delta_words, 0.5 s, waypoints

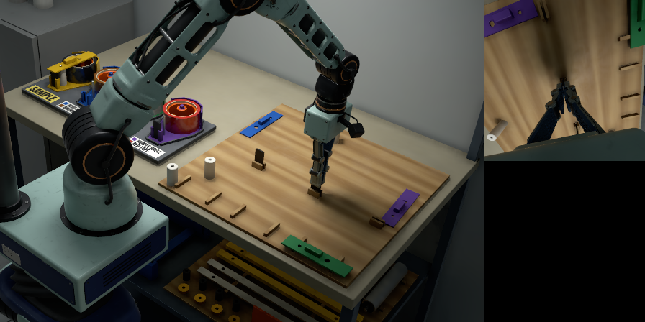R 231 893 1248, -1 100 0, -60 -1 -80, 3. Base. Camera 954, 4 57 82, 100 -7 0

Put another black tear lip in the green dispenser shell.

R left 1 up 46 away 1 tipaway 0 close 3 B500500500
